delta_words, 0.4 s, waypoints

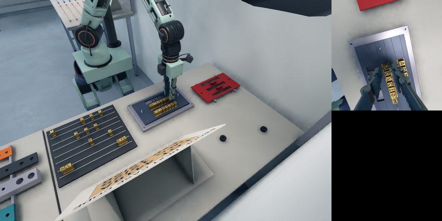R 21 550 577, 0 100 -1, 55 -1 -84, 28. Base. Camera 618, 1 76 65, 100 -1 0

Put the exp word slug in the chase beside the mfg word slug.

R left 55 up 6 near 64 tipaway 0
